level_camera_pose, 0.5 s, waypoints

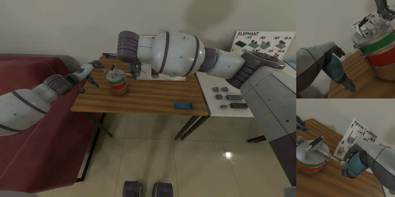R -75 396 471, -1 100 3, 13 -3 99, 31, tips 21 33 153, 30 85 154, 5 84 155. L -340 466 536, 19 82 54, -26 57 -78, 119, tips 22 14 151, 29 -128 154, 5 -130 155. Base. Head 3 54. Camera 560, 0 81 59, 100 0 0
R481599368499600503513497599031t500500500i500500500m500500500 L415616384519582554474557422119t500500500i500500500m500500500 B500500500 E500500

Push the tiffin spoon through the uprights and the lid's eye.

R481599368499600503513497599024t500504500i500496500m500495500 Li500498500
